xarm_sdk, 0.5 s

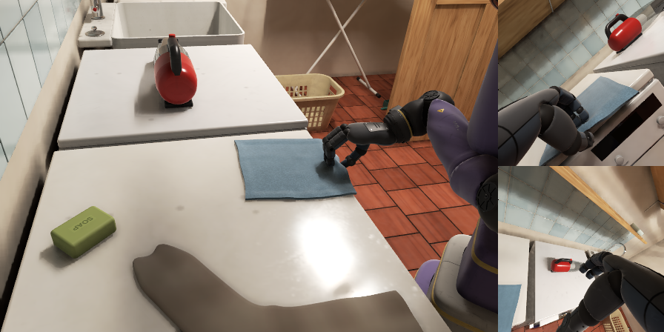R 485 36 479, 0 0 -100, 100 0 0, 83, tips 17 -11 104, 26 92 107, 7 92 107. L 387 123 9, 34 26 -90, -69 -58 -43, 19, tips 17 -23 106, 26 -57 107, 7 -57 107. Camera 192 811 452, 42 -72 -56, -85 -52 4
right.set_servo_cartesian([485.4, 36.2, 478.8, -179.9, 0.1, 90.0])
right.set_gripper_position(850)
right.move_thumb(16.7, -10.8, 104.2)
right.move_index(26.3, 91.7, 106.6)
right.move_middle(7.2, 91.7, 106.6)
left.set_servo_cartesian([386.6, 122.9, 9.5, -154.7, -0.9, -50.4])
left.set_gripper_position(196)
left.move_thumb(16.9, -22.6, 105.6)
left.move_index(26.3, -57.3, 106.5)
left.move_middle(7.2, -57.3, 106.5)

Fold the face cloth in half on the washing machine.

right.set_servo_cartesian([485.5, 36.5, 478.8, -179.9, 0.1, 90.0])
left.set_servo_cartesian([391.4, 127.4, 11.2, -165.8, -1.1, -50.6])
left.set_gripper_position(38)
left.move_thumb(17.0, -30.0, 105.6)
left.move_index(26.3, -48.6, 106.7)
left.move_middle(7.2, -48.6, 106.7)
